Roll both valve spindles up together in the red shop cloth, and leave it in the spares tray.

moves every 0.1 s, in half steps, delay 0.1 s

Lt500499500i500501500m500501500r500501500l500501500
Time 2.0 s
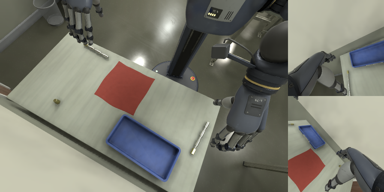C569 R464584337500600500480500402096t515488623i521606624m504606625r487607622l472604602e462554439 L553594266500600500520500598096t515512623i521394624m504394625r487393622l472396602e636562306

L504510499500494500500t500491501i500509501m500509500r500509500l500507504
L510526500500484500500t500488501i500513501m500512500r500512500l500508504
L514538499500478500500t500485501i500514501m500512500r500512500
L516544497500474500500t500487500i500512500m500512500r500512500l501507503
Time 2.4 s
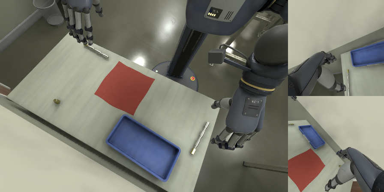C569 R464584337500600500480500402096t515488623i521606624m504606625r487607622l472604602e462554439 L555599266500600500510500600078t515499624i521408626m504406625r487405622l472404606e637564306

L518548498500472500500t500488500i500511500m500512500r500512500l501509503
L518552500500470500500t500487500i500510500m500512500r500512500l500516502
L520554500500468500500t500490500i500506500m500511500r500511500l500514501
L520556498500466500500t500492499i500504499m500501499r500505500l500506500
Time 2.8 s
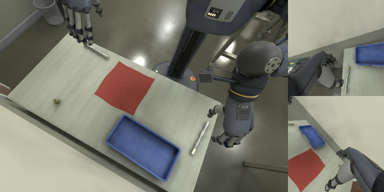C569 R464584337500600500480500402096t515488623i521606624m504606625r487607622l472604602e462554439 L559610265500600500487500599048t515484625i521421626m504421625r488420622l472420609e636568305

L522558497500466500500t499500500i500504500m500503500r500503500l500501500
L524558497500464500500t500495500i500504500m500503500r500502500l500501500
L522560499500464498500t501482497i500510499m500508499
L521558502500466498500t501497500i500502500m500501500
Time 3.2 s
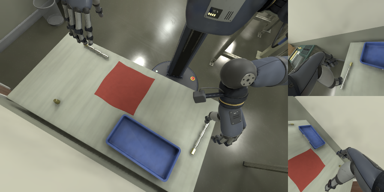C569 R464584337500600500480500402096t515488623i521606624m504606625r487607622l472604602e462554439 L564623264500600500461500592034t515475624i521427625m504425625r488424622l472422609e634575304

L522558499500466500500t500506500i500498500m500499500
L522556497500466500500m500498501
L520556498500466500500
L520556500500468500500
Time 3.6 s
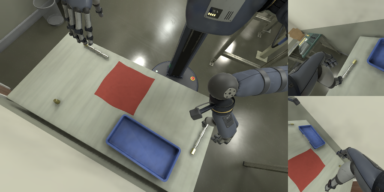C569 R464584337500600500480500402096t515488623i521606624m504606625r487607622l472604602e462554439 L569636264500600500438500579041t515481624i521425625m504424625r488424622l472422609e631582304

L518552500502470500500e488520501
L518548500502470500500e488514503
L518542498500472500500
L516538498500476500500
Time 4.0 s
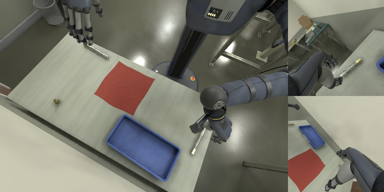C569 R464584337500600500480500402096t515488623i521606624m504606625r487607622l472604602e462554439 L573646264500600500422500563041t515481624i521425625m504424625r488424622l472422609e629586304

L510526500500484500500
L506512499
L502502500
hold
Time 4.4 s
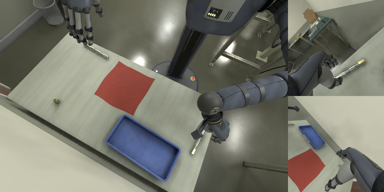C569 R464584337500600500480500402096t515488623i521606624m504606625r487607622l472604602e462554439 L574650264500600500418500557041t515481624i521425625m504424625r488424622l472422609e628589304

hold
L500508500
L498522500
L498534502
L499536504
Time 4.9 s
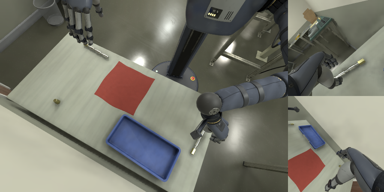C569 R464584337500600500480500402096t515488623i521606624m504606625r487607622l472604602e462554439 L574653264500600500418500557041t515481624i521425625m504424625r488424622l472422609e628591305

L497534505
L497534505
L499524504
hold
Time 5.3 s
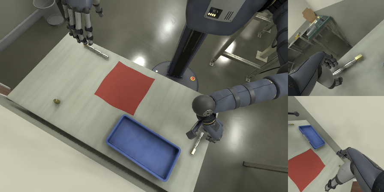C569 R464584337500600500480500402096t515488623i521606624m504606625r487607622l472604602e462554439 L573661265500600500418500557041t515481624i521425625m504424625r488424622l472422609e627594305

hold
L502500500m500501500r500501500
Lt500496501i500504501m500505500r500505500l500505500
Li500504501m500505500r500505500
L500500500t500496500i500505500m500505500r500505500l500504500
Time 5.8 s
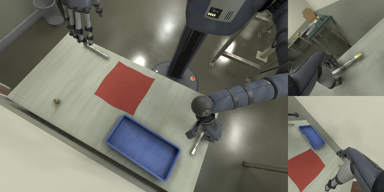C569 R464584337500600500480500402096t515488623i521606624m504606625r487607622l472604602e462554439 L574661265500600500418500557037t515480624i521427626m504427626r488427622l472425609e627595305

Lt500495500i500508500m500505500r500505500l500505500
Lt500495500m500505500r500505500l500505500
Lt500496500i500507500m500506500r500505500l500505500
Lt500495500i500508499m500506500r500505500l500505500
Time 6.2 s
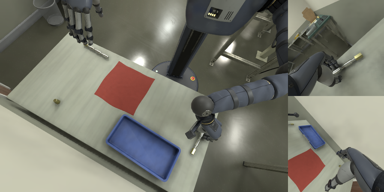C569 R464584337500600500480500402096t515488623i521606624m504606625r487607622l472604602e462554439 L574661265500600500418500557024t515474625i521435626m504434626r488434622l472431609e627595305

Lt500495500i500503499m500506500r500505500l500505500
Lt500495500m500506500r500505500l500506500
Lt500495500m500506500r500505500l500506500
Lt500495500m500506500r500505500l500506500
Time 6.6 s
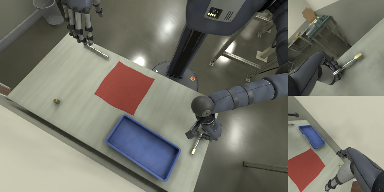C569 R464584337500600500480500402096t515488623i521606624m504606625r487607622l472604602e462554439 L574661265500600500418500557013t515469625i521439625m504441626r488440622l472438609e627595305

Lt500493498i500503499m500503498r500505500l501505500
Lt502480492i499510497m500506496
Lt503469485i499515494m501510494
Lt504468484i499516493m501511494
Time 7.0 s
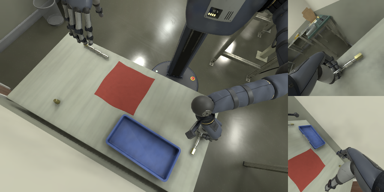C569 R464584337500600500480500402096t515488623i521606624m504606625r487607622l472604602e462554439 L574661265500600500418500557009t515465624i521441625m504441626r488445622l473444609e627595305

Lt504469485i500517493m501513494r501506498l500501500
Lt503470486i500518493r501506497
hold
Lr500504498
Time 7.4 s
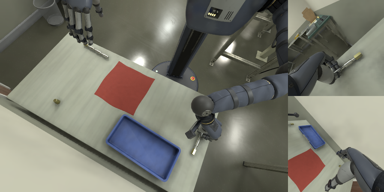C569 R464584337500600500480500402096t515488623i521606624m504606625r487607622l472604602e462554439 L574661265500600500418500557008t516464624i522441625m505441626r488447621l473445609e627594305

Lr500502499
L500496500
L500492500
L500488498
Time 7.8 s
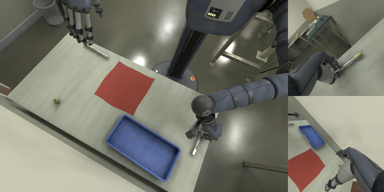C569 R464584337500600500480500402096t515488623i521606624m504606625r487607622l472604602e462554439 L574661265500600500418500557008t516464624i522441625m505442626r488448620l473445609e627594305

L500486500
L500484500
L500486502t503480490i498512495m500507497l500502500
L500482500t504481490i498513495m500505498
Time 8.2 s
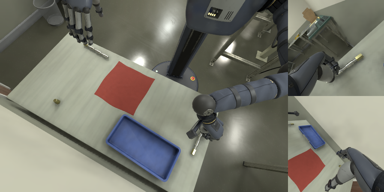C569 R464584337500600500480500402096t515488623i521606624m504606625r487607622l472604602e462554439 L574657265500600500418500557000t515452620i522446624m505449623r488449620l473445609e627592305

L501478504500504500500t500507505i499499502m499499503r499500502l500502500
L500472508500512500500t500506504i500501501m500501502
L499466513500520500500t500504503i500503500r500500501
L500462518500528500500i500505500m500501500
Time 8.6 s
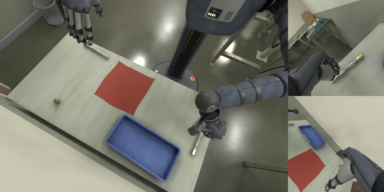C569 R464584337500600500480500402096t515488623i521606624m504606625r487607622l472604602e462554439 L573651266500600500423500564000t515457624i521445625m504449625r487449622l473447609e630588304

L499464523500534500500t501491497i500506498m500503499
L499468523500536500500t503477489i499513494m500507496
L499474525500534500500t505467482i498518491m501509495
L497484523500530500500t505470483
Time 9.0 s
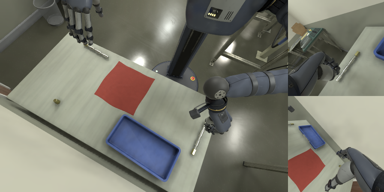C569 R464584337500600500480500402096t515488623i521606624m504606625r487607622l472604602e462554439 L573644272500600500442500582000t515452622i522447625m504451624r488449621l473447609e637583303

L497490521500528500500t505473485
L497492521502528500500i496517492
L497494521502528500500
L497494523500528500500
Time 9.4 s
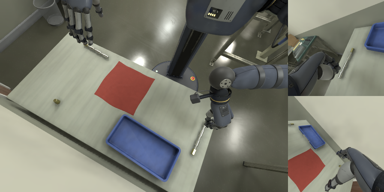C569 R464584337500600500480500402096t515488623i521606624m504606625r487607622l472604602e462554439 L572643276500600500461500592000t515450622i522446626m505451625r488449621l473447609e642580303

L497494523500526500500i498519491
L495494522500526500500
L497496521500524500500
L497496523500524500500
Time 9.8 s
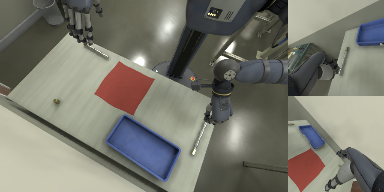C569 R464584337500600500480500402096t515488623i521606624m504606625r487607622l472604602e462554439 L571641281500600500480500598000t515451622i519445626m505451625r488449621l473447609e646579303

L495496524500522502500
L497498521500520502500
L496498519500520500500
L496500519500520500500
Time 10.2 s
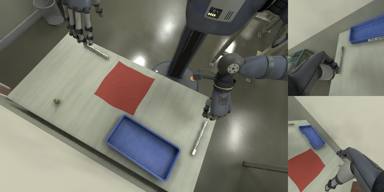C569 R464584337500600500480500402096t515488623i521606624m504606625r487607622l472604602e462554439 L570641286500600500496500600000t515451622i519444626m505451625r488449621l473447609e649578303

L497500515502514500500
L499500506
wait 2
Lt504475486i501517493
Lt503484492i501510496m500504498r500501499
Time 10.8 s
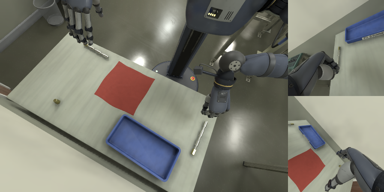C569 R464584337500600500480500402096t515488623i521606624m504606625r487607622l472604602e462554439 L570641288500600501502499600000t515450622i519444626m505451625r488449621l473447609e650578303

Lt501510503i502485503m499486503r502510490l502503498
Lt498540506i502465503m500465505r503517470l508515483
Lt499551504i502455498m501453502r502511454l509518464
Lt501543500m502459497r500498461l503507460
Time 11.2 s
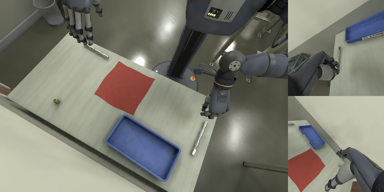C569 R464584337500600500480500402096t515488623i521606624m504606625r487607622l472604602e462554439 L570641288500600501502499600036t514473628i523419629m504426629r490465599l479459598e650578303

Lt501528495i501484496r499493479l499497471
Lt500516496i501490497r500497493l498496487
Lt500508498m500497499r500500497
L501500496498496500500t500495501i500502500m500505500l500500498
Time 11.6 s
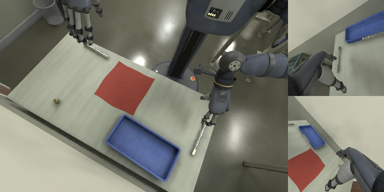C569 R464584337500600500480500402096t515488623i521606624m504606625r487607622l472604602e462554439 L570641288500600501502499600096t515510624i524397625m506395625r490460567l479461561e650578303

L502500483498486500500t500487501i500511500m500512500
L504500470500474500500t500486501m500512500
L504502462500466500500i500506498m500512500
L503504460498464498500i500509499m500512500
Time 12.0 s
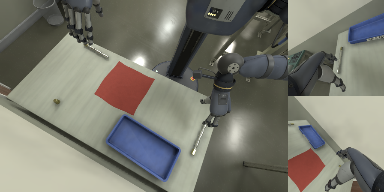C569 R464584337500600500480500402096t515488623i521606624m504606625r487607622l472604602e462554439 L570641283500600500488500599077t515499625i524408626m506406625r490460566l478461560e646578303

L502504461498462498500i500512500m500512500
L502506461498462498500t500498498i500513500m500512500
L502508461498462498500t500492499i500511500m500511500
L502510463498464498500t500490500i500505500m500505500
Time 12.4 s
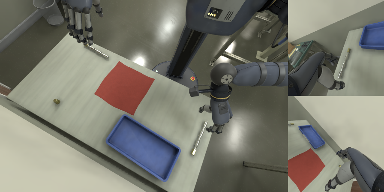C569 R464584337500600500480500402096t515488623i521606624m504606625r487607622l472604602e462554439 L571642275501600499461502592057t515494625i523422625m506422625r490460566l478461560e639580303

L502510465498464498500t500489500i500504500m500503500
L503510467498466498500t500497500m500502500
L501512469498468500500t501487498i500508499m500508498r500499498l500500498
L500514473498470498500t500496500i500501500m501500500r500499500l500500499
